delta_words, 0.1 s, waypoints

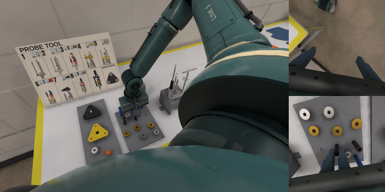R -41 513 341, 0 100 0, -91 1 -42, 13. L -431 385 -155, 0 100 0, -48 0 -88, 110. Base. Head -45 49. Camera 1367, 0 75 66, 100 0 0

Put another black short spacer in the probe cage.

R right 1 up 36 away 1 tipleft 1 close 13 L right 0 cw 1 B501500500 E502499
